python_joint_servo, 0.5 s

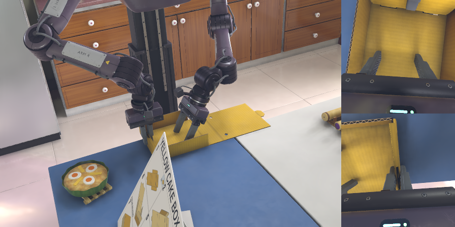R joints 35 45 -66 98 -74 -38 130, 369 -195 790, 0 0 -100, -2 -100 0, 8. L joints 5 0 -25 80 -57 -55 -7, 384 -79 778, 2 -50 -86, -100 -3 0, 69. Torso joints 811. Base. Camera 1396 -458 1534, -81 28 -53, 38 92 -9
right.servo_j([0.611, 0.791, -1.151, 1.706, -1.297, -0.657, 2.272])
right.gripper.move(0.008)
left.servo_j([0.088, 0.006, -0.442, 1.391, -0.992, -0.952, -0.130])
left.gripper.move(0.069)
torso.move(0.811)
base.move(0.000, 0.000, 0.000)

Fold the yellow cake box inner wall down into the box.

right.servo_j([0.598, 0.783, -1.160, 1.672, -1.251, -0.653, 2.229])
right.gripper.move(0.007)
left.servo_j([0.088, 0.008, -0.452, 1.378, -0.982, -0.952, -0.139])
left.gripper.move(0.070)
torso.move(0.809)
